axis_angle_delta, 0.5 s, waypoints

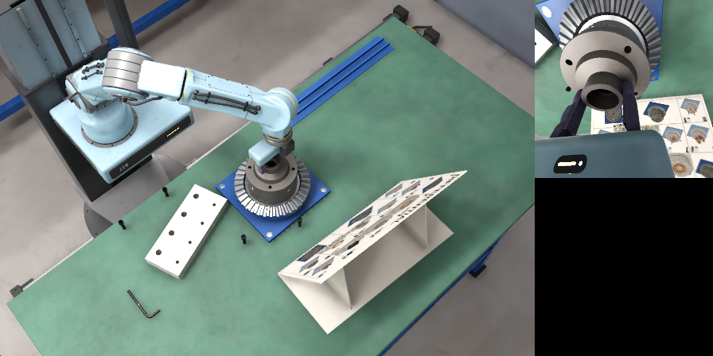R 560 225 149, 1 0 -100, -1 100 0, 52. Base. Camera 1176 -289 1453, -39 30 -87, 66 75 -4

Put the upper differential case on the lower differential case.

position: 0.0 0.0 0.6; rotation: -0.94 -0.33 0.05 0.9; gripper: 4.2
base: 0.0 0.0 0.0
